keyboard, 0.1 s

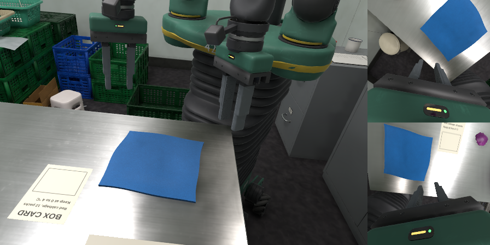R -130 256 550, -4 100 -4, -95 -5 -29, 36. L 118 274 452, 1 100 -6, -44 6 90, 36. Camera 407, 4 54 84, 100 -8 0

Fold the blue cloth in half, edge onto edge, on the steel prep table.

R> d6 f12 w3 q7 x11 L> a7 f8 w13 e4 x11
